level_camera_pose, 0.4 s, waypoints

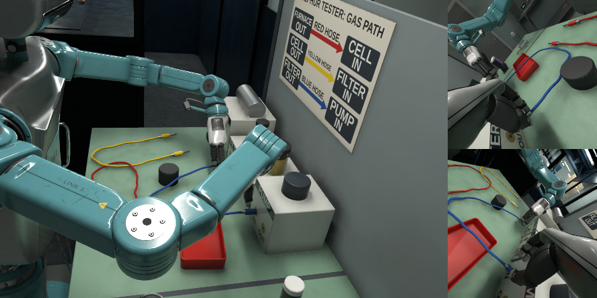R 114 542 707, 15 99 2, -14 0 99, 30, tips 15 24 124, 21 69 125, 4 69 125. L 45 597 915, 12 99 -3, -16 5 99, 8, tips 14 -34 125, 21 -56 126, 4 -57 125. Base. Camera 656, 6 51 86, 99 -11 0
R529635427515599502486500599030t500500500i500500500m500500500 L511649479512599497484505599008t500500500i500500500m500500500 B500500500

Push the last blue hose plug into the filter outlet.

L512649479512599497483505598000t502486496i499509497m500504498
